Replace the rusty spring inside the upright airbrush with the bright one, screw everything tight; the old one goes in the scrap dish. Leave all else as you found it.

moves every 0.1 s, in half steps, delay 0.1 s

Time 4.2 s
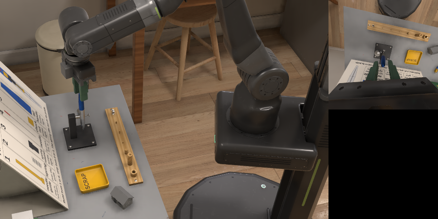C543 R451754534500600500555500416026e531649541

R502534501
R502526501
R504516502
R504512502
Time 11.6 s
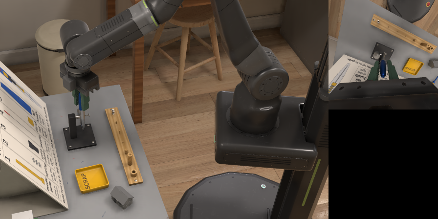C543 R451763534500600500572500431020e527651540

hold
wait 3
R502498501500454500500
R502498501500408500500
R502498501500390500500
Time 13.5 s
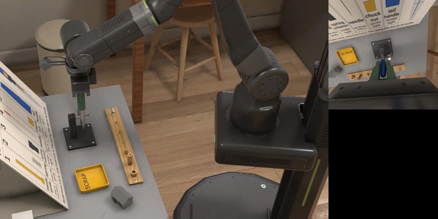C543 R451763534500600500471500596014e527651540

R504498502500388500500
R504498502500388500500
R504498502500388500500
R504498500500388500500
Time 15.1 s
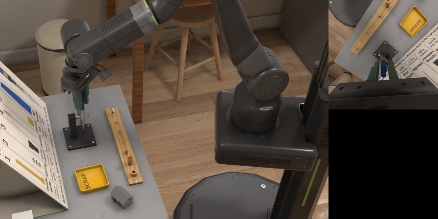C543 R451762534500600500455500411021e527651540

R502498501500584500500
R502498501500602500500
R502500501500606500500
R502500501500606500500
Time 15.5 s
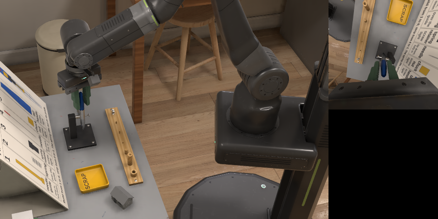C543 R451762534500600500417500445021e527651540

R503498499500606500500
R503498499500606500500
R502498501500608500500
R502498501500608500500
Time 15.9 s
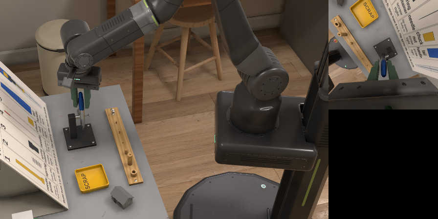C543 R451762534500600500402500520021e527651540

R502498501500606500500
R502498501500606500500
R502498501500606500500
R502500501500606500500
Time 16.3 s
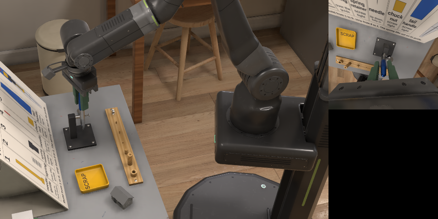C543 R451762534500600500446500584021e527651540

R502500501500606500500
R502498501500608500500
R502498501500608500500
R504498502499606502500
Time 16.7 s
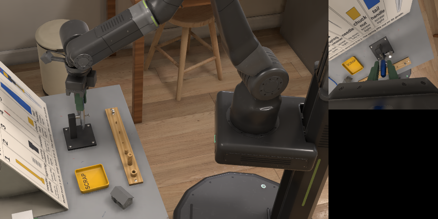C543 R451762534500600500523500597021e527651540

R502498501499606502500
R502498501500606500500
R502498501500606500500
R503498499500606500500
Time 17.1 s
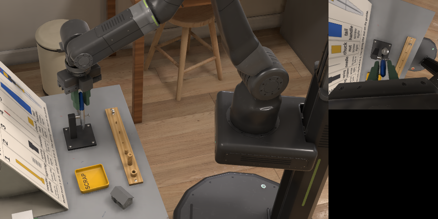C543 R451762534500600500585500552021e527651540

R504498500500606500500
R502500501500608500500
R502500501500600500500
R502498501499562502500
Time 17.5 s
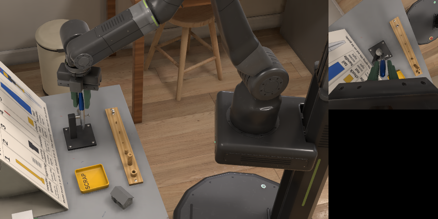C543 R451762534500600500597500476021e527651540

R502498501499522502500
R502498501500504500500
R502498501500500500478
hold
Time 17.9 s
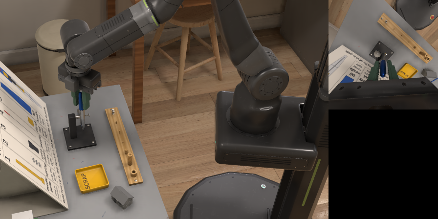C543 R451762534500600500586500450021e527651540

hold
hold
hold
hold
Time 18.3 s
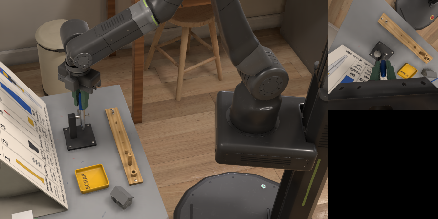C543 R451762534500600500587500450015e527651540

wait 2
R502500501500454500500
R502498501500408500500
R502498501500390500500
R503500499500388500500
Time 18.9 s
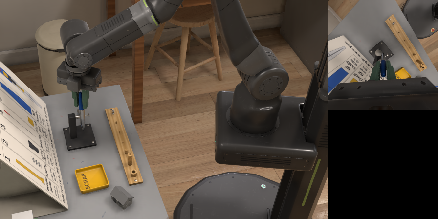C543 R451762534500600500598500481015e527651540

R503500499500388500500
R503498499500388500500
R503498499500388500500
R503498499500388500500
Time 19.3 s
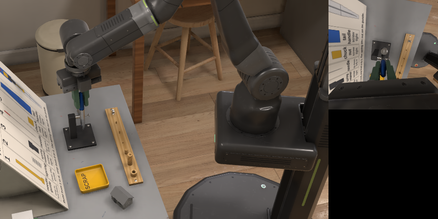C543 R451762534500600500580500560015e527651540

R503498499500388500500
R503498499500388500500
R503498499500388500500
R503498499500388500500
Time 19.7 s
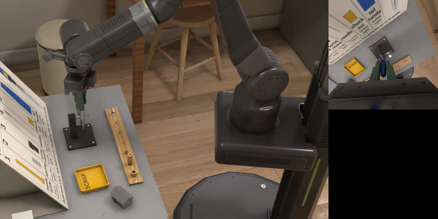C543 R451762534500600500510500600015e527651540

R503498499500388500500
R503498499500388500500
R503498499498388499500
R503498499498388499500
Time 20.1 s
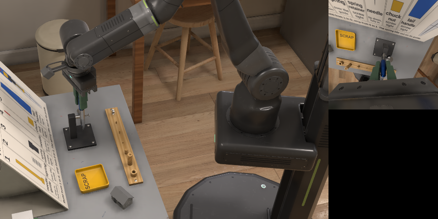C543 R451762534500600501433500574014e527651540

R504498500500388500500
R504498500500388500500
R504498500500388500500
R504498500500388500500
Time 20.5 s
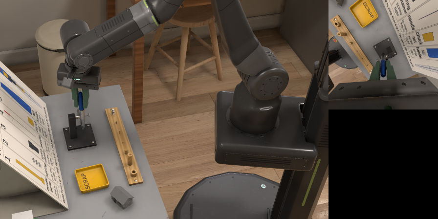C543 R451762534500600500400500500014e527651540

R504498500500388500500
R504498500500388500500
R504498500500388500500
R504498500501396498514
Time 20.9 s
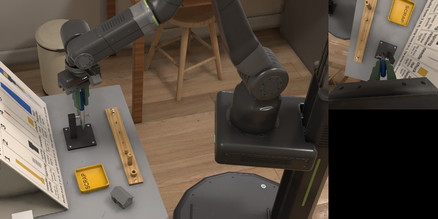C543 R451762534499600500433500426014e528651540

R504500500501434498507
hold
hold
hold
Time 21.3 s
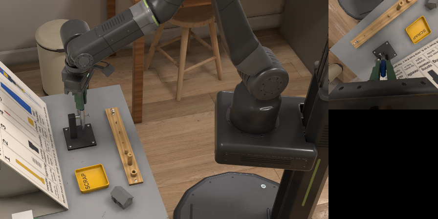C543 R451762534500600500477500403014e527651540

R502498501500500500500
R499498502500508500500
R499498502500544500500
R502498501500584500500
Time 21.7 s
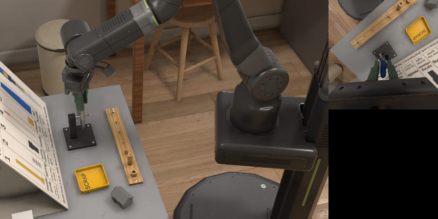C543 R451762534500600500475500403021e527651540

R504498502499604502500
R502498501499606502500
R502498501500606500500
R502500501500606500500
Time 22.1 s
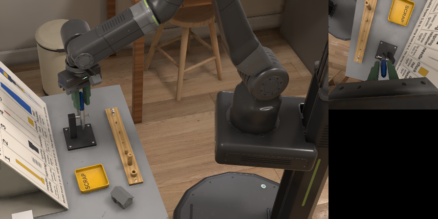C543 R451762534500600500419500442021e527651540

R502500501500606500500
R502498501500606500500
R502498501500608500500
R503498499500608500500
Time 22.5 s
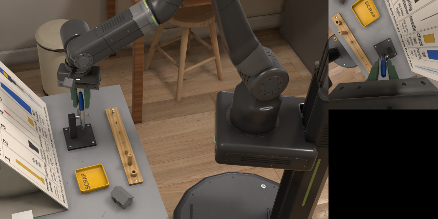C543 R451762534500600500401500517021e527651540

R503498499500606500500
R502498501500606500500
R502498501500606500500
R502500501500606500500
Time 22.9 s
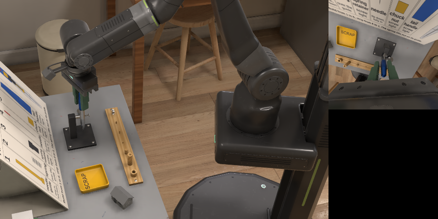C543 R451762534500600500443500582021e527651540

R502500501499606502500
R504498502499608502500
R504498502500608500500
R502498501500606500500
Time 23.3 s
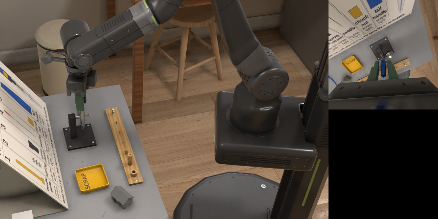C543 R451762534500600500519500598021e527651540

R500498500500606500500
R502498501500606500500
R504500502500606500500
R502500501500606500500
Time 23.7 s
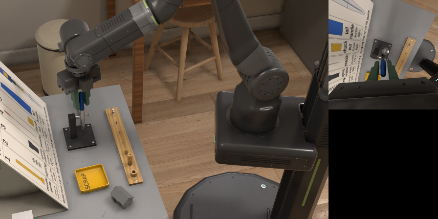C543 R451762534500600500583500556021e527651540

R502498501499608502500
R502498501499600502500
R504498502500562500500
R502498501500522500500
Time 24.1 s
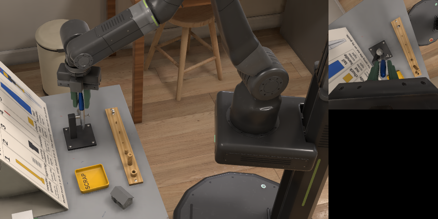C543 R451762534500600500598500481021e527651540

hold
R503498499500500500478
hold
hold
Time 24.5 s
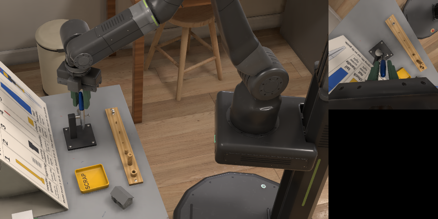C543 R451762534500600500596500471021e527651540

hold
hold
hold
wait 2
R504498502500454500500
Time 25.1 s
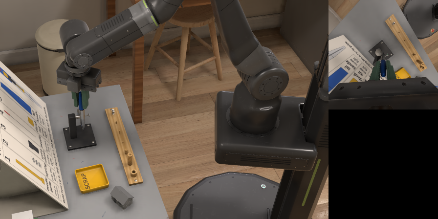C543 R451762534500600500596500472015e527651540

R504498502500408500500
R504498502500388500500
R504498502500388500500
R504498502500388500500
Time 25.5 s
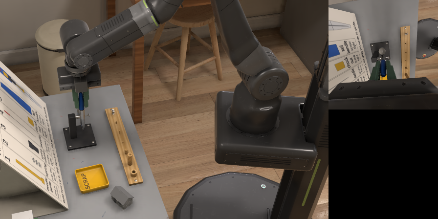C543 R451762534500600500594500535015e527651540

R504498502500388500500
R504498502500386500500
R504498502500386500500
R504498502500388500500
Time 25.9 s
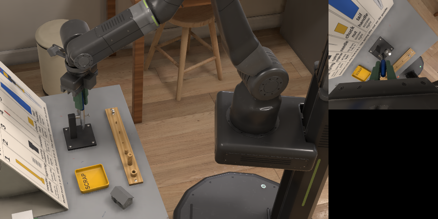C543 R451762534500600500537500593015e527651540

R504498502500388500500
R504498502500388500500
R504498502500388500500
R504498502500386500500
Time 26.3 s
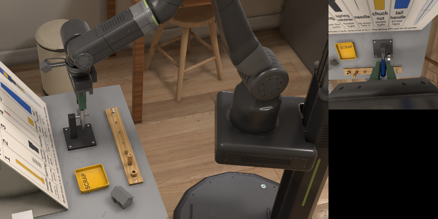C543 R451762534500600500457500590015e527651540

R504498502500386500500
R504498502500388500500
R504498502501388498500
R504498502501388498500
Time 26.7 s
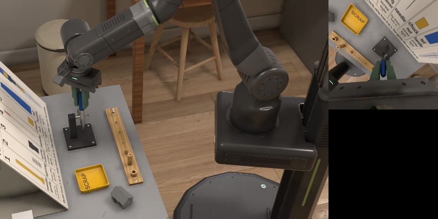C543 R451762534500600500404500528015e527651540

R504498502500388500500
R502498501500388500500
R502498501500386500500
R502498501500386500500
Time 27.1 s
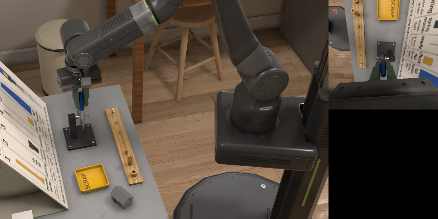C543 R451762534500600500415500448015e527651540

R502498501500388500500
R502498501500388500500
R502498501500396500500
R502496501500436500500
